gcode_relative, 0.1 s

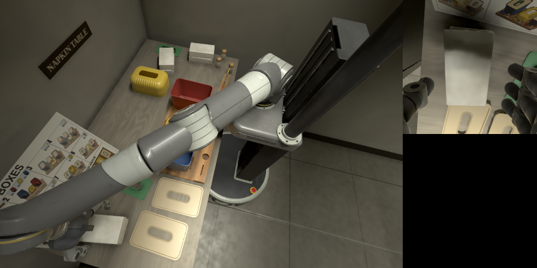R 520 620 140, 0 -1 -100, 18 -98 1, 105, tips 0 -65 176, 30 64 178, 0 63 178, -30 63 178. Base. Camera 204 553 836, 7 -48 -88, -96 -26 7

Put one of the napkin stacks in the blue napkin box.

G91 G1 X0.5 Y0.7 Z-5.3 A0.0 B0.0 C0.0 S105.4
